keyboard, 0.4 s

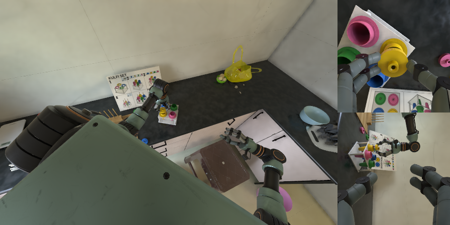R 312 586 236, -85 0 53, 0 -100 0, 52, tips 0 -35 146, 12 34 147, -12 34 147. L -45 689 473, 0 100 0, -93 0 -37, 39, tips 0 29 145, 12 -28 146, -12 -28 146. Base. Head 32 57. Camera 837, 0 84 54, 100 0 0

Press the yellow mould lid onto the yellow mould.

L> f10 s1 x15
